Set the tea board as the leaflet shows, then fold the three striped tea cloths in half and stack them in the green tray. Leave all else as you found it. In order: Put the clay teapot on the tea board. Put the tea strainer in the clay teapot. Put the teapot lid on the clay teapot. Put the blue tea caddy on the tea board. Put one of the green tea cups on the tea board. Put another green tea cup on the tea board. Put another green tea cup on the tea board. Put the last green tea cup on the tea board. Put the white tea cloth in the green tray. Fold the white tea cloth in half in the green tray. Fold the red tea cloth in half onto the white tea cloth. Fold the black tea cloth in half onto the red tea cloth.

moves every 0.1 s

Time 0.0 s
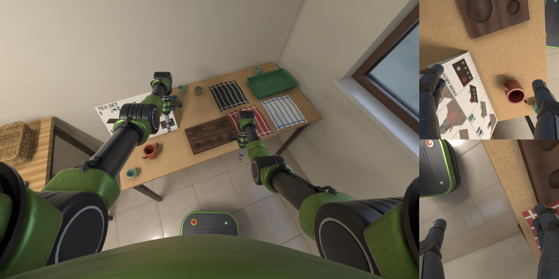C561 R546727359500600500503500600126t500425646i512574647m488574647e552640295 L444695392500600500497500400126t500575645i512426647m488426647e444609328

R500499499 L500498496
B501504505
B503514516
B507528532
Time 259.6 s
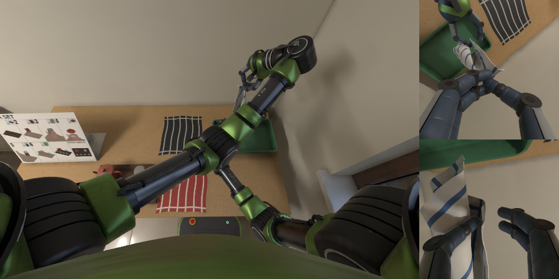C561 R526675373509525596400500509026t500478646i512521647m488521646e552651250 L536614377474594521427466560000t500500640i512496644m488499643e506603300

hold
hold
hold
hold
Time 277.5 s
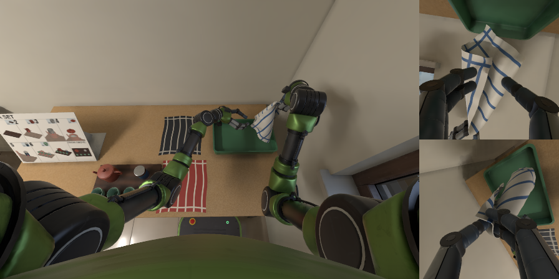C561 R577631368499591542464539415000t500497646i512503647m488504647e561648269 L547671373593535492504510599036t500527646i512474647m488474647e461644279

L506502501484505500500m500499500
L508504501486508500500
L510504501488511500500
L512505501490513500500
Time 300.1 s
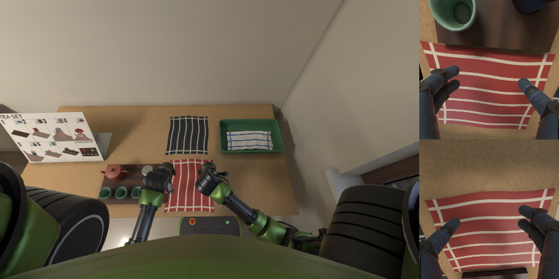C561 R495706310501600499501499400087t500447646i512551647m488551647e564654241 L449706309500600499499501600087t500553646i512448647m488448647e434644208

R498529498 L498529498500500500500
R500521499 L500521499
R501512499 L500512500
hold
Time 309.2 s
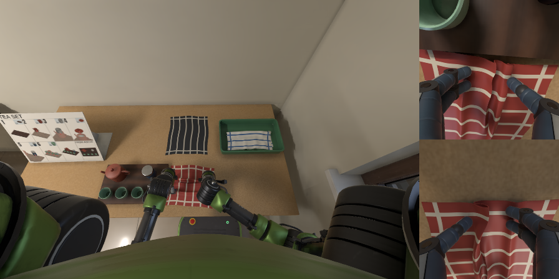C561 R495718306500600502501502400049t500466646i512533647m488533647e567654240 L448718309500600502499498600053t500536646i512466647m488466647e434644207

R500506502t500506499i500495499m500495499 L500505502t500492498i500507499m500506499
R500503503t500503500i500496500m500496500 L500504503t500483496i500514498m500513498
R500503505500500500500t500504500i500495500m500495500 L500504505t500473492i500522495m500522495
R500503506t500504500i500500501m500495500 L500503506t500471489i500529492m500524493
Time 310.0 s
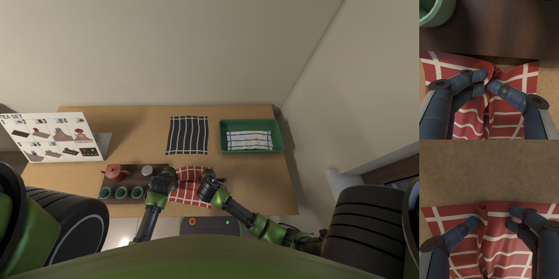C561 R495719308500600501502501400041t500476645i512537647m488532647e565654241 L448720311500600502499498600000t500505638i512490642m488491642e435645210

R500504507t500504500 L500500506t500501503i500503501m500502501
R500504507t500504500m500498499 L500501506t500499501i500505499m500504500
R500504507500500500500t500504500m500498499 L500501506t500497500i500507499
R500504507t500504501i500499500m500499500 L500502507t500493498i500510497m500508498
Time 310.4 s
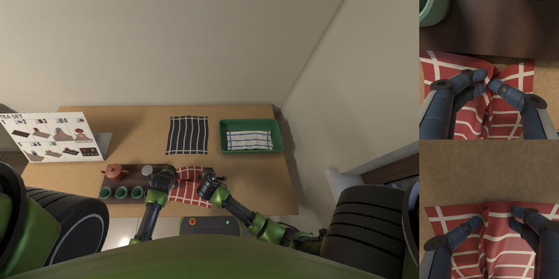C561 R497721308500600500501500400041t500480645i512540647m488537647e565656239 L450722311500600501500499600000t500506640i512489644m488491644e436648210

R500503507t500504500i500499500m500499500 L500502507499500500500t500485492i500517493m500515494
R501503507t500505500i500499500m500499500 L500502507t500483490i500519492m500517492
R501503505501501500500t500505500i500499500m500499500 L500502506t500483489i500520491m500518491
Rt500505500i500499500m500499500
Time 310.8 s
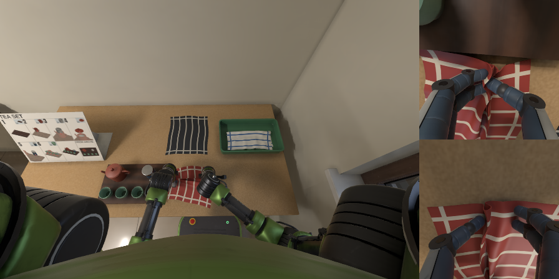C561 R497721309500600500501500400040t500486646i512545647m488542647e564657239 L450722313500600500500500600000t500504640i512490644m488492644e437649212

Rt500505500i500499500m500499500 Lt500483490
Rt500505500
R500503501t500506500i500499500m500499500
Rt500506500i500499500m500499500
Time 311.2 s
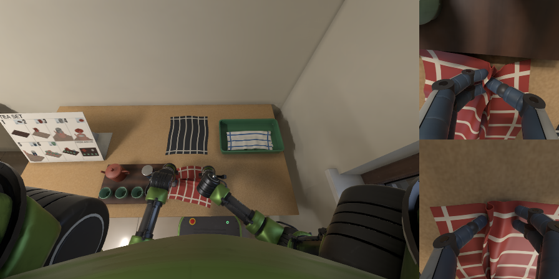C561 R497721310500600500500500400037t500489646i512545646m488542647e564657239 L450722313500600500500500600000t500504640i512490644m488492644e437649212

Rt500507499
Rt500507499
Rt500508499
Rt500512494i500490500m500490499
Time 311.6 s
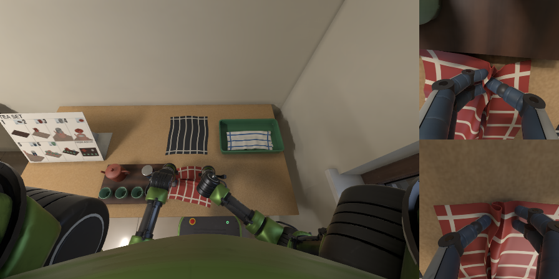C561 R496721310500600501500501400031t500495646i512545646m488542647e564657239 L450722313500600500500500600000t500504640i512490644m488492644e437649212

Rt500521487i500480498m500480497
Rt500527480i500471495m500472494
Rt500520486i500472495m500477495
Rt500510494i500478496m500484496
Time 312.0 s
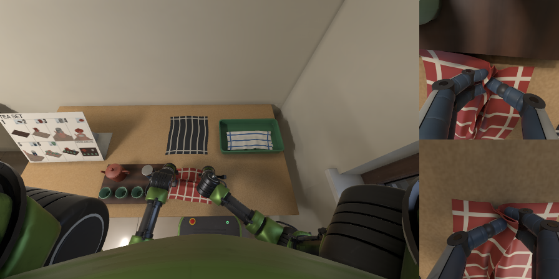C561 R495719312500600500501500400000t500515634i512530645m488526644e563654242 L449719315500600500499500600000t500504640i512491644m488492644e436647214

Ri500482496m500483495
Ri500482496m500482495
R501501500500500500500t500508495 Lm500517492
R501500496498500500500t500495502i500486498m500487497 L500501503498500500500t500491495i500512495m500510495
R501500492t500477508i500489500m500491499 L500501505497500500500t500506502i500499500m500498500
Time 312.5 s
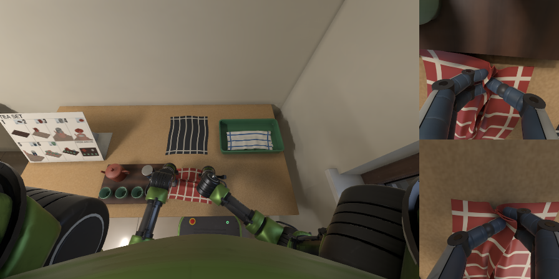C561 R495719311500600499501499400000t500513636i512527646m488524646e563654242 L449719315500600499499501600000t500504640i512490644m488492644e436647214

R501500492498499500500t500462510i500500501m500503501 L500501507t500518505i500489502m500487502
Ri500494501m500497501 L500501508m500489503
R500500499t500472503i500506501m500507501 L500501507t500519503i500483502m500484502
R500500501t500488501i500502501m500501501 L500501506t500508501i500488502m500490501
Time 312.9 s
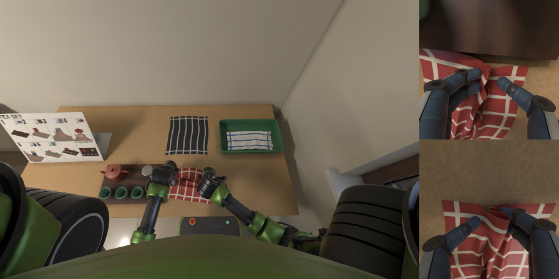C561 R495719309500600498502498400030t500476645i512523646m488524646e564654241 L448719317500600498499502600027t500523645i512479646m488479646e437648217

R500500503t500482501i500512501m500510501 L500501506t500514501i500481501m500482501
R500501504t500489501i500508501m500506501 L500502506t500508501i500486501m500488501
R500501505t500481500i500517500m500516500 L500501507t500514500i500479500m500481500
R501500505t500480499i500519499m500519499 L500500507t500513501i500484500m500492500
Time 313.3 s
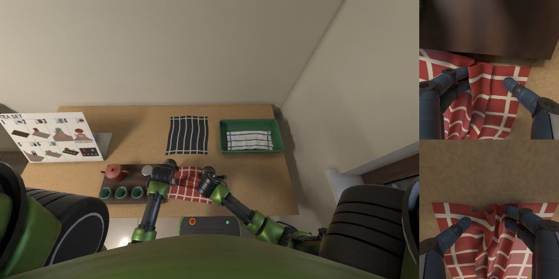C561 R495719310500600498502498400056t500461645i512535647m488534647e563654241 L448719319500600498499502600054t500532645i512460647m488462647e437649219

R501498503t500481499i500519499m500518499 L500498505t500513500m500498500
R501494502i500513499m500509499 L500494501t500514500i500498500m500499500
R500489500t500498500i500501500m500499500 L500489494t500512499i500504500m500498500
R500485498t500516500i500487500m500487500 L500485486t500505500i500503500m500496500
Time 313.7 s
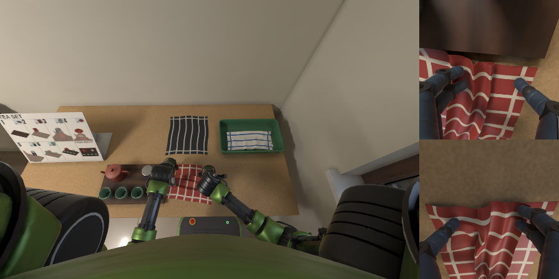C561 R498720306500600498502498400081t500448645i512548646m488545646e566657236 L451720314500600498499502600073t500548645i512456646m488460647e441652213

R500487496t500530497i500476498m500478498 L500487480t500498500i500502500
R500490496t500538492i500470495m500473495 L500491478
Rt500494501i500506501m500508501 L500495484
Ri500515502
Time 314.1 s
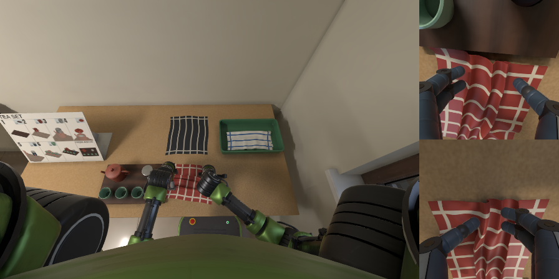C561 R495714310500600498502498400042t500471644i512531646m488530646e564654241 L448714314500600498499502600071t500545645i512456646m488458647e436647213

hold
hold
hold
R500500499t500501500i500499500m500499500 L501500499t500499500i500501500m500501500
R500499495t500503500i500497500m500498500 L501499496500499500500t500497500i500502500m500502500
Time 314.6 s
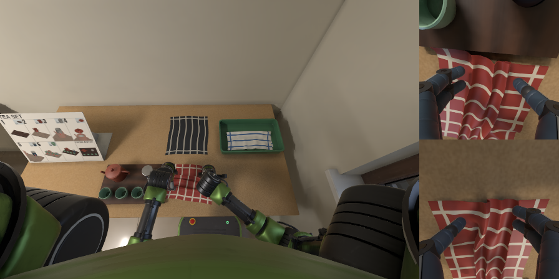C561 R498717305500600498502498400069t500456646i512542646m488543647e566657236 L451717308500600498499502600071t500545645i512457646m488458647e439649207

R500497491499500500500t500509499i500493500m500493499 L501497492499498500500t500490500i500507500m500507500
R499495484498500500500t500505500i500495500m500495500 L501495485498497500500t500495500i500505500m500505500
R499494478497500500500t500508500i500492500m500492500 L502493479497496500500t500492500i500508500m500508500
R498492471496501500500i500495500m500495500 L502492473496495500500i500510500m500505500
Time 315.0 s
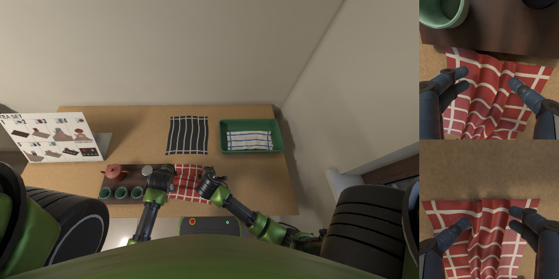C561 R497715301500600496502496400055t500463645i512536647m488536647e568656236 L451716304500600496496504600057t500538645i512463646m488464647e438648205

R498491467495500500500t500508500i500492500m500492500 L503491470496494500500t500492500m500508500
R498492465495500500500t500504500i500498500m500497500 L503493468495494500500t500489500i500511500m500511500
R498495464495500500500t500511497i500491498m500491498 L503495468496494501500t500491499i500505499m500507499
R498502464t500503500i500497500m500497500 L502502470497495501500t500498500i500502500m500503500
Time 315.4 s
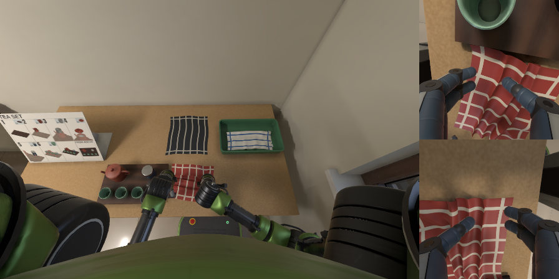C561 R494710295500600491501491400041t500471645i512529646m488530646e569653240 L450711300500600491490509599036t500526645i512474646m488474647e429642205

R498509466t500504500i500496500m500495500 L502508474498495501500t500496499i500504499m500504499
R498517474i500497501m500497501 L502516480t500486496i500512497m500512497
R499521483t500503500i500497500m500497500 L502521487t500498500i500502500m500502500
R500520491t500515495i500488497m500488497 L501521493500499500500t500490497i500508498m500509498
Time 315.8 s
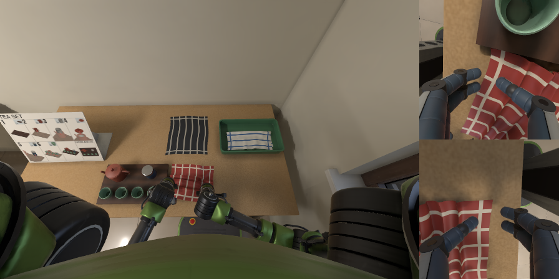C561 R494714286500599490501490401032t500476645i512525646m488525647e573652241 L450714292500599490486510598020t500518643i512481645m488481645e423639202

R500517496t500503499i500497499m500497499 L501517497t500506503i500496502m500496502
R500511497t500510497i500491498m500491498 L500510497
R500506496t500492503i500504502m500504502 L501505495
R500501492t500493503 L501502490
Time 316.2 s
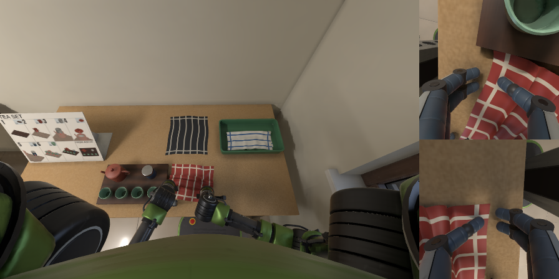C561 R494719284500599490501490401016t500484643i512518645m488518645e573652241 L450719291500600490485510598027t500522645i512478646m488478647e422639202

R501500489 L501502485t500503500
R501500486 L501502480
R501501484t500497501 L501503477
R501501482 L501503475
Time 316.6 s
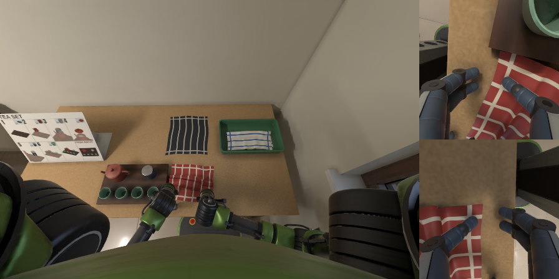C561 R495721279500600490500490400031t500474646i512522647m488522647e576654239 L452721285500600491486509599034t500528646i512477647m488477647e417638199

R502502481 L501503474t500495500
R502502481t500503500 L501503473t500494500
R502502481 L501503473498500500500t500493500
R502502482t500504499 L501503474t500491499
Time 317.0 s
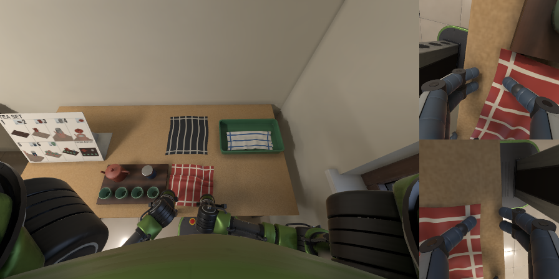C561 R495721273500600491500491400033t500472646i512522647m488522647e579654241 L453721278500600492486508599035t500529646i512477647m488477647e404635202

R501502483t500505499 L501503476t500491499
R501502486t500505499 L501503480t500491498
R501502489t500505499 L500503485t500492498
L500502490
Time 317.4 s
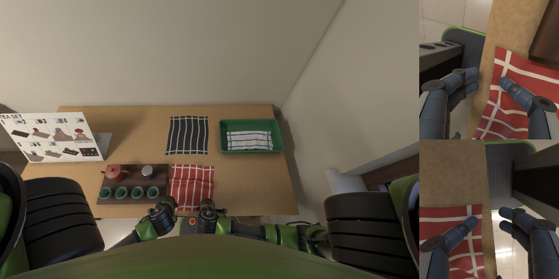C561 R494719271500600491501491400030t500475645i512522647m488522647e579651245 L452719274500600491485509598028t500522645i512477647m488477647e391630212

R501501496
Rt500503500
Lt500499500
Lt500500501
Lt500501501
R500498499 L500499499t500501501
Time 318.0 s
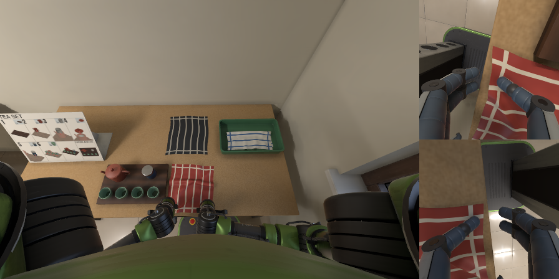C561 R494719270500600490501490400028t500477645i512522647m488522647e579651246 L452719273500599490485510598026t500520645i512477647m488477647e389630214

R500494499t500501500 L500494499t500502501
R500487501t500498500i500502500m500502500 L500487501t500505501i500498500m500498500
R500479506t500497500 L500479505
R501478515501500500500t500491500i500507500m500507500 L500479513501502500500t500509500i500493500m500493500
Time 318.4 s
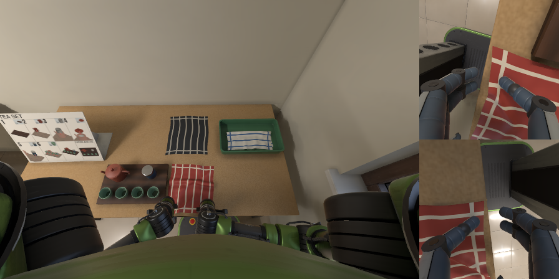C561 R494715271500599490501490401030t500476645i512524647m488524647e579651245 L452715273500599490485510598031t500524646i512476647m488476647e390629212

R502484527503500500500t500492500i500507500m500507500 L498484523502503500500m500493500
R502491536504500500500t500493500i500506500m500507500 L497491532504505500500t500506500i500494500m500494500
R502495542504500500500t500492500i500508500m500509500 L496494538505505499500t500508500i500492500m500492500
R502497542504500500500i500507500 L495496539505505500500
